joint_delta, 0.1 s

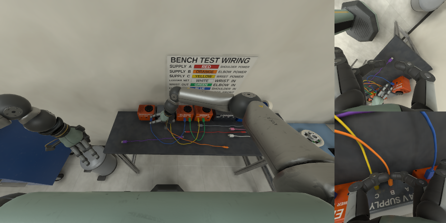R joints 74 13 -95 78 -64 -18 62, 570 18 36, 17 16 -97, 2 99 17, 0, tips 0 -11 128, 23 103 128, 0 6 130, -23 103 128. L joints 112 92 -119 127 -77 2 -20, 356 396 160, 6 -18 -98, 82 57 -5, 15, tips 0 17 129, 23 -102 130, 0 -16 131, -23 -102 130. Torso joints 846. Base. Head 0 51. Camera 128 3 707, 63 0 -78, 0 -100 0

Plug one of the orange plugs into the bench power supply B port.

R507483503443489547463501t500506497i500502498m500487491r500500500 L499495499496502501500501t500500500i500499499m500500500r500500500 B500500500 E500499
